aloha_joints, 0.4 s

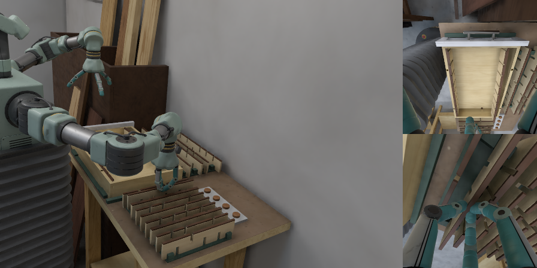R joints 87 83 -88 115 -125 108 -80, 368 -457 75, 0 0 -100, -22 -98 0, 2, tips 0 -13 146, 6 5 144, -4 5 146. L joints 105 34 -77 103 -125 137 39, 454 150 266, 1 0 -100, 95 30 1, 142, tips 0 109 127, 95 -55 129, -95 -55 129. Torso joints 364. Base. Camera -367 -1246 715, 70 61 -37, 68 -72 11
[1.831, 0.587, -1.338, 1.803, -2.178, 2.397, 0.680, 1.00, 0.000, 0.109, 0.127, 0.095, -0.055, 0.129, -0.095, -0.055, 0.129, 1.512, 1.457, -1.534, 2.007, -2.188, 1.882, -1.404, 0.01, 0.000, -0.013, 0.146, 0.006, 0.005, 0.144, -0.004, 0.005, 0.146, 0.364, 0.000, 0.000, 0.000]

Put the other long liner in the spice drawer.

[1.831, 0.587, -1.338, 1.803, -2.178, 2.397, 0.680, 1.00, 0.000, 0.109, 0.127, 0.096, -0.055, 0.128, -0.096, -0.055, 0.128, 1.537, 1.456, -1.519, 2.008, -2.195, 1.935, -1.429, 0.19, 0.000, 0.013, 0.130, -0.021, -0.012, 0.121, 0.023, -0.013, 0.120, 0.364, 0.000, 0.000, 0.000]
